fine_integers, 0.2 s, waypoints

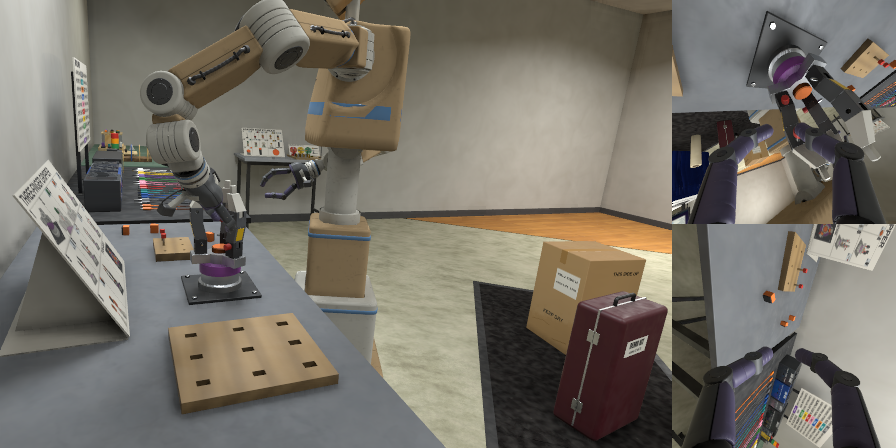R 240 -115 162, 88 22 -43, 35 33 88, 25, tips 0 -21 146, 0 21 146. L 270 438 188, -19 -67 -72, 74 -58 35, 25, tips 0 21 146, 0 -20 147. Base. Camera 84 1337 422, -5 -97 -24, -100 4 8
23950,-11499,16240,11174,18493,9701,2538,0,-2121,14617,0,2077,14644,27005,43752,18789,22794,9319,-6197,2477,0,2100,14638,0,-2037,14674,0,0,0

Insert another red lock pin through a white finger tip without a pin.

23993,-11521,16236,11180,18489,9712,2567,0,-2141,14624,0,2087,14638,26634,42987,18724,22799,9333,-6203,2479,0,2099,14636,0,-2034,14667,2,-14,0
